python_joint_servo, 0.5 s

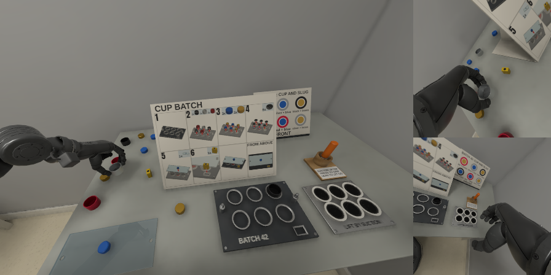R joints 142 77 -70 129 -72 109 -125, 298 -301 304, 0 0 -100, 100 0 0, 60, tips 15 10 124, 21 85 126, 4 85 125, -12 85 122, -27 83 111. L joints 92 113 -78 128 90 -57 11, 343 441 85, 1 0 -100, -99 12 -1, 34, tips 15 -20 124, 24 -70 125, 7 -69 125, -10 -41 57, -22 -42 52. Torso joints 190. Base. Camera 153 27 462, 72 25 -65, 29 -96 -4
right.servo_j([2.479, 1.352, -1.226, 2.253, -1.254, 1.900, -2.183])
right.gripper.move(0.060)
right.move_thumb(0.015, 0.010, 0.124)
right.move_index(0.021, 0.085, 0.126)
right.move_middle(0.004, 0.085, 0.125)
right.move_ring(-0.012, 0.085, 0.122)
right.move_little(-0.027, 0.083, 0.111)
left.servo_j([1.611, 1.970, -1.355, 2.241, 1.564, -0.987, 0.187])
left.gripper.move(0.034)
left.move_thumb(0.015, -0.020, 0.124)
left.move_index(0.024, -0.070, 0.125)
left.move_middle(0.007, -0.069, 0.125)
left.move_ring(-0.010, -0.041, 0.057)
left.move_little(-0.022, -0.042, 0.052)
torso.move(0.190)
base.move(0.000, 0.000, 0.000)

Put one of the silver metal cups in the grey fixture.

right.move_thumb(0.015, 0.009, 0.124)
right.move_index(0.021, 0.084, 0.126)
right.move_little(-0.028, 0.087, 0.109)
left.servo_j([1.664, 1.792, -0.983, 2.217, 1.730, -1.352, 0.295])
left.gripper.move(0.018)
left.move_thumb(0.016, -0.032, 0.122)
left.move_index(0.023, -0.063, 0.124)
left.move_middle(0.006, -0.065, 0.124)
left.move_ring(-0.010, -0.043, 0.056)
left.move_little(-0.021, -0.042, 0.051)
